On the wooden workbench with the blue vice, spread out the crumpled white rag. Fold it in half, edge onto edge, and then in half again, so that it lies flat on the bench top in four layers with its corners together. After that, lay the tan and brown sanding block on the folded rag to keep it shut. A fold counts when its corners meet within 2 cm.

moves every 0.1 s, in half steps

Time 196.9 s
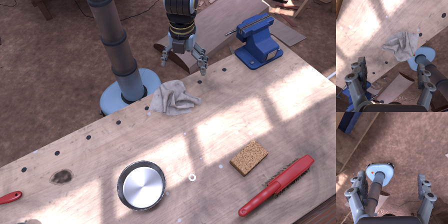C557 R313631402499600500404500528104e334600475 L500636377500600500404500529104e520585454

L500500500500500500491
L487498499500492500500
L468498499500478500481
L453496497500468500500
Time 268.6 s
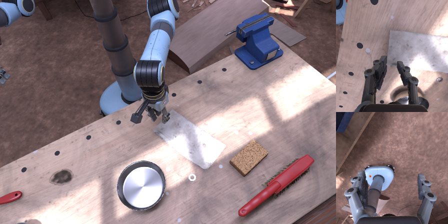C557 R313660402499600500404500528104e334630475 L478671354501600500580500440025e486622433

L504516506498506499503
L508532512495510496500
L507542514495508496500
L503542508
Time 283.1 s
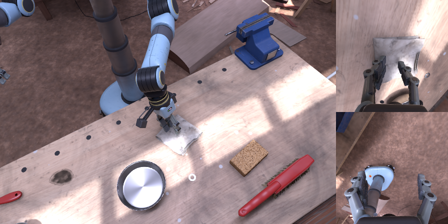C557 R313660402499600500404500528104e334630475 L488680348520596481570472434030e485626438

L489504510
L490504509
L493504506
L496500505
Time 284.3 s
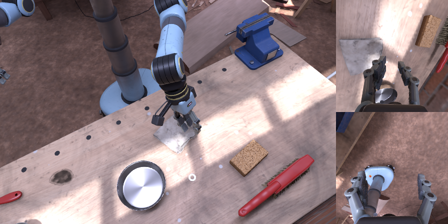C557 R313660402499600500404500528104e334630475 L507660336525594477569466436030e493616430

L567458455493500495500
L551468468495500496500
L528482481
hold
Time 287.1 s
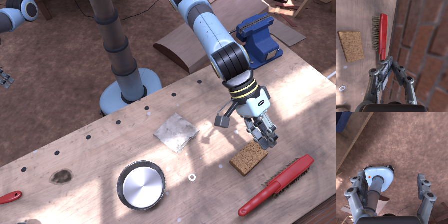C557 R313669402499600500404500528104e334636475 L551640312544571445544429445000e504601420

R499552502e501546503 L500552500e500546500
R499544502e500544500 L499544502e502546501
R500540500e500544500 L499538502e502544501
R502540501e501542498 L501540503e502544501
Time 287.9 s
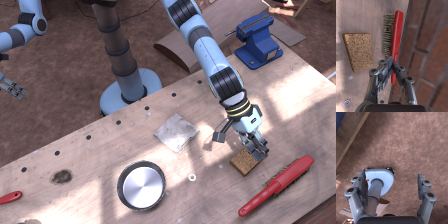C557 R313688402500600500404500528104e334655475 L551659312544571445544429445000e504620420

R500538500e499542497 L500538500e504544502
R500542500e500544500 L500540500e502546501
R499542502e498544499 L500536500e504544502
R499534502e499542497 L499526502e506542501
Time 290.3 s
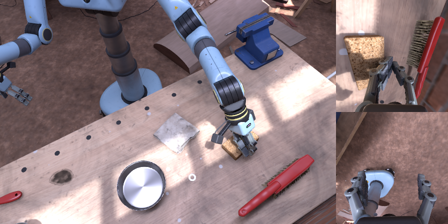C557 R313698402500600500404500528104e334668475 L549677324533585459553447434000e509635424

L483506560520502515500
L482506557520502515500
L485506555520500515500
L486502546518500514514
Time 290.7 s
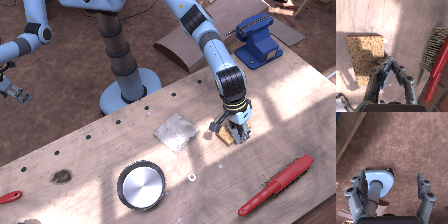C557 R313698402500600500404500528104e334668475 L545678335524592470557462428000e515636429

L494482528518500514500
L500462509520500515530
L498458506518500514500
L490468513516500513526
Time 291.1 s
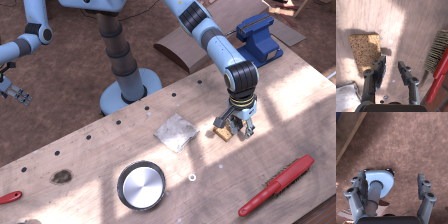C557 R313698402499600500404499528104e334668475 L545672337515597481560476424030e514629424

L489478521515500511500
L489486526515498511531
L485490529515498511500
L483490530515500511525
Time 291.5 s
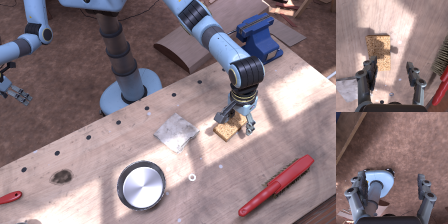C557 R313698402499600500404499528104e334668475 L541669343506600492562491422069e513626422

L485490530513500510500
L485492529513500510500
L490494518
hold
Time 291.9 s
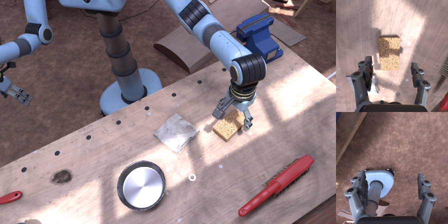C557 R313698402499600500404500528104e334668475 L539667348500600499562499422084e514625422

hold
hold
L498520506502496501497
L496540509502492501500
L496554509
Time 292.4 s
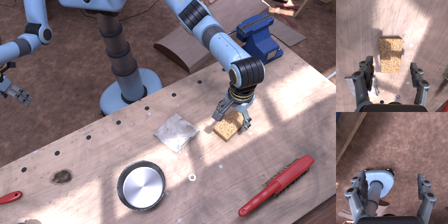C557 R313698402500600500404500528104e334668475 L538672349500600501565501424082e514627423

L498552506499496502500
L498544504
L500530500
L500514500
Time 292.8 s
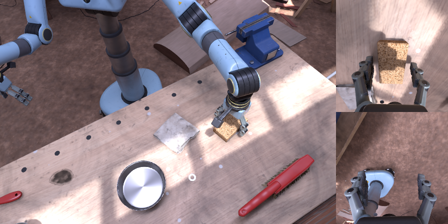C557 R313698402500600500404500528104e334668475 L538681349499600501566501425081e513630424

hold
hold
L502498501500500500467
L500500500
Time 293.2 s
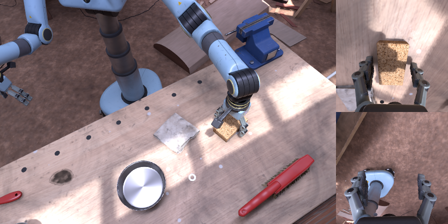C557 R313698402499600500404500528104e334668475 L538682349499600501566501425081e513630424

hold
hold
hold
hold
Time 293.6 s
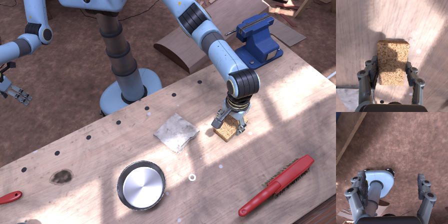C557 R313698402499600500404500528104e334668475 L538682349499600501566501425060e513630424

hold
hold
L499478502
L497456501
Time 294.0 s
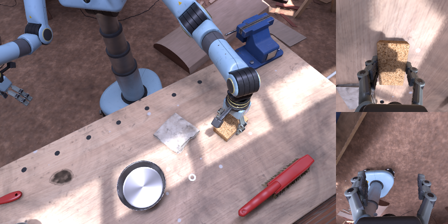C557 R313698402499600500404499528104e334668475 L538679349499600500566501425059e513630424

L484440497
L463440495500498500500
L435460489501494498500
L413484484500490500500
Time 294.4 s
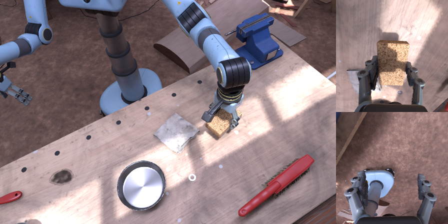C557 R313698402499600500404499528104e334668475 L528669347500600500568500427059e512630423

L403498482500490500500
L402500484500492500500
L404498485500492500500
L409498484500490500500
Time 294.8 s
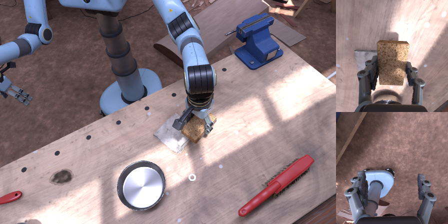C557 R313698402499600500404499528104e334668475 L508669344501600500573499432059e503635420

L421502485500492500500
L438506488
L451512492499498502500
L463514495
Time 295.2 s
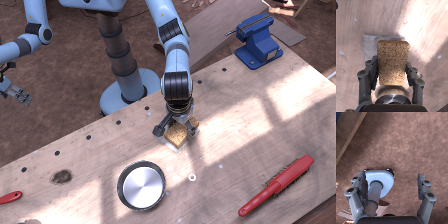C557 R313698402499600500404499528104e334668475 L495671341501600500575499434059e494638417

L479510498
hold
hold
hold
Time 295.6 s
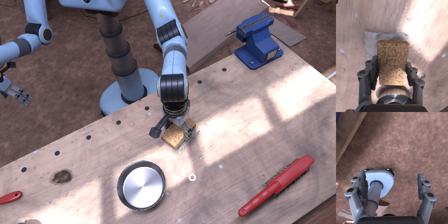C557 R313698402499600500404500528104e334668475 L493671341500600500575499434059e492639417

hold
L503508497
L505518493502500501500
L508522492
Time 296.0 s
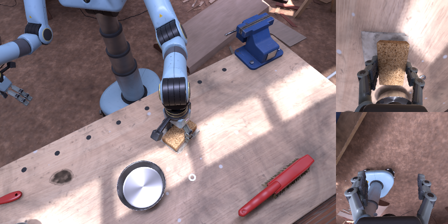C557 R313698402499600500404499528104e334668475 L494674340500600501575501434059e492639416

L508520492
L509518493
L509516495
L506512496
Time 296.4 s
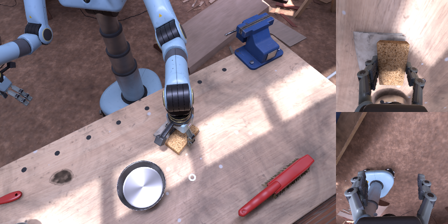C557 R313698402499600500404500528104e334668475 L496678338500600501575501434059e491638416

L503510497
L501506498
L500504500
hold
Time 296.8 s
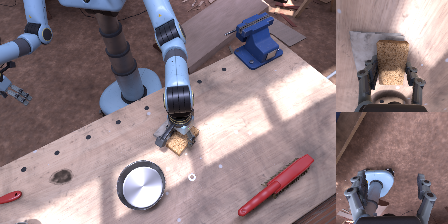C557 R313698402499600500404500528104e334668475 L496680338500600500575500434059e491638416

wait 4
L500500500
L500504500
hold
L499504502
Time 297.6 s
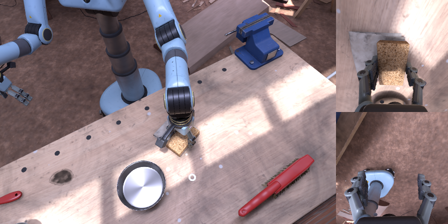C557 R313698402500600500404500528104e334668475 L496680338500600500575500434059e491638416

L500498500
L500498500
hold
hold
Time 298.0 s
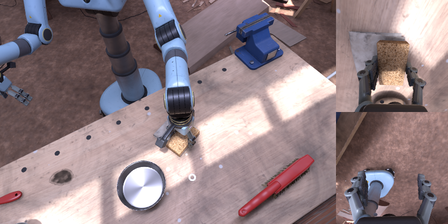C557 R313698402500600500404500528104e334668475 L496680338500600500575500434059e491638416

hold
hold
L500500500500500500525
hold
hold
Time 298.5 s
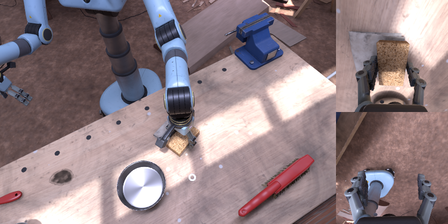C557 R313698402499600500404500528104e334668475 L496680338500600500575500434072e491638416

hold
hold
hold
L501490503498500499500
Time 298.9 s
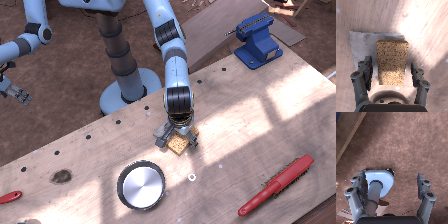C557 R313698402499600500404500528104e334668475 L496680338500600500575500434085e491638416

L501470503493500497500
L502452505487500494500
L507438509483500493500
L514432513480500491500
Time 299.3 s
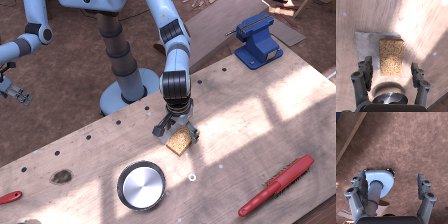C557 R313698402500600500404500528104e334668475 L497669339505599490575490435085e495640419

L525434517476504490500
L534440521472506488500
L539442526471506485500
L538442527473506486500
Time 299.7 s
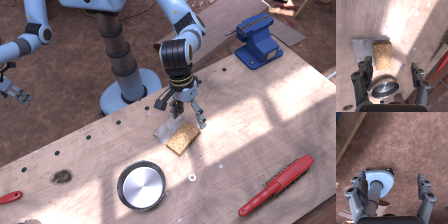C557 R313698402500600500404500528104e334668475 L504656344514594469571469436085e508641428

L538440527472508488500
L535444524474508489500
L532452522478506490500
L521464516485504494500
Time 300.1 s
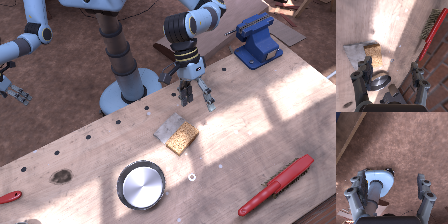C557 R313698402500600500404500528104e334668475 L511646349520586452564452440085e527632441

L509482508493502497500
hold
hold
L500498500
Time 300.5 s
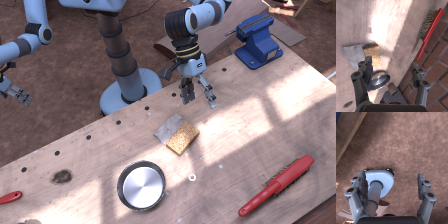C557 R313698402500600500404500528104e334668475 L512645349520585451564451441085e531628443

hold
L500498500
hold
hold
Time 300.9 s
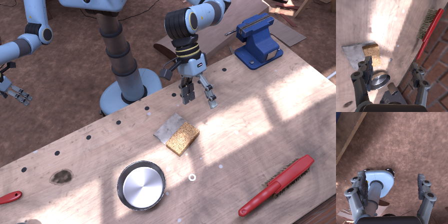C557 R313698402499600500404500528104e334668475 L512644349520585451564451441085e531628443

hold
hold
hold
hold
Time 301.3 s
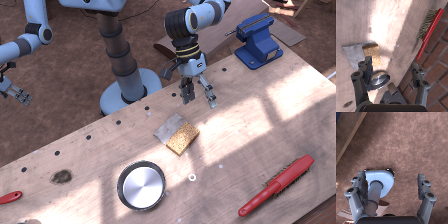C557 R313698402499600500404500528104e334668475 L512644349520585451564451441085e531628443

done
